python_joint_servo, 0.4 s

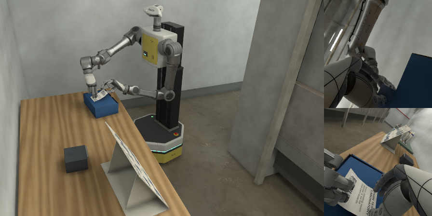R joints 68 9 -42 70 64 -73 -16, 710 141 113, 1 1 -100, 26 96 1, 36, tips 14 24 134, 26 77 135, 7 77 135, -11 44 72. L joints -2 -2 -17 111 -29 1 -5, 626 133 124, 98 5 -21, -21 50 -84, 16, tips 16 -34 135, 26 -67 135, 6 -66 135, -11 -44 71. Torso joints 656. Base. Camera 1420 1742 1009, -56 -66 -50, -78 62 5
right.servo_j([1.179, 0.149, -0.727, 1.217, 1.120, -1.275, -0.286])
right.gripper.move(0.036)
right.move_thumb(0.014, 0.024, 0.134)
right.move_index(0.026, 0.077, 0.135)
right.move_middle(0.007, 0.077, 0.135)
right.move_ring(-0.011, 0.044, 0.072)
left.servo_j([-0.039, -0.027, -0.299, 1.931, -0.510, 0.014, -0.082])
left.gripper.move(0.016)
left.move_thumb(0.016, -0.034, 0.135)
left.move_index(0.026, -0.067, 0.135)
left.move_middle(0.006, -0.066, 0.135)
left.move_ring(-0.011, -0.044, 0.071)
torso.move(0.656)
base.move(0.000, 0.000, 0.000)

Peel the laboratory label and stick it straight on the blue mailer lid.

right.servo_j([1.171, 0.149, -0.730, 1.228, 1.115, -1.275, -0.279])
left.servo_j([-0.041, -0.042, -0.298, 1.930, -0.523, 0.006, -0.095])
left.move_ring(-0.011, -0.043, 0.071)
